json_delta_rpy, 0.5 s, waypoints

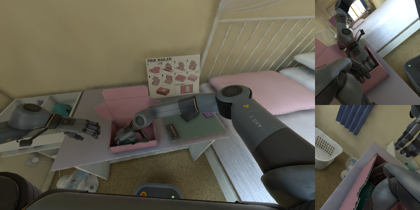R 359 181 779, -1 2 -100, -22 97 2, 90, tips 17 -7 124, 28 100 125, 6 100 125, -17 99 121. L 338 352 879, 2 -10 -99, -21 97 -11, 57, tips 17 -10 124, 27 -83 125, 6 -84 125, -16 -83 121. Base. Head 3 48. Camera 129 4 1364, 67 3 -74, 5 -100 0

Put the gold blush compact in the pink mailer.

{"right": {"position": {"x": 0.1, "y": -1.6, "z": 20.1}, "grip": 0.95, "thumb": {"thumb_x": 0.1, "thumb_y": -0.1, "thumb_z": 0.0}, "index": {"index_x": -0.2, "index_y": 0.2, "index_z": 0.0}, "middle": {"middle_x": 0.0, "middle_y": 0.2, "middle_z": 0.0}, "ring": {"ring_x": 0.0, "ring_y": 3.0, "ring_z": 0.0}}, "left": {"position": {"x": 0.0, "y": -0.1, "z": 0.0}, "thumb": {"thumb_x": -0.1, "thumb_y": -0.2, "thumb_z": 0.0}, "index": {"index_x": 0.1, "index_y": 0.0, "index_z": 0.0}, "middle": {"middle_x": 0.0, "middle_y": -0.2, "middle_z": 0.0}, "ring": {"ring_x": 0.3, "ring_y": -0.2, "ring_z": 0.0}}, "base": {"forward": 0.1, "left": 0.0, "turn_left": 0.0}, "head": {"pan": 0.2, "tilt": 0.0}}
